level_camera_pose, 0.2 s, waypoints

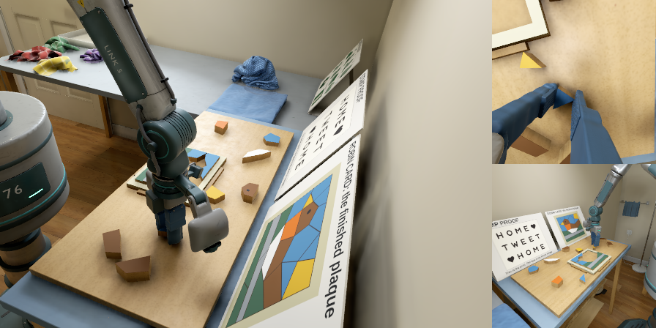R -107 522 455, 0 100 0, 65 0 -76, 29. Camera 554, 5 58 81, 100 -9 0
R473631364500600500565500424029

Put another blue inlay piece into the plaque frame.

R473625364500600500565500424026
